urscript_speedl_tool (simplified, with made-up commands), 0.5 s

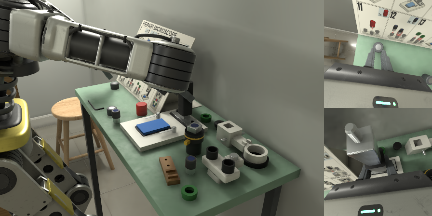R 73 381 855, 62 71 34, 48 0 -88, 36. L -225 421 1159, 44 87 23, 44 1 -90, 18. Base. Camera 484, 0 44 90, 100 1 0

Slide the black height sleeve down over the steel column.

right: speedl(in_tool([-0.022, -0.001, 0.022, 0.00, 0.00, 0.00]), a=5)
right: rq_move(184)
left: speedl(in_tool([0.000, 0.000, 0.000, 0.00, 0.00, 0.00]), a=5)
left: rq_move(214)
set_base([0.000, 0.000, 0.000])
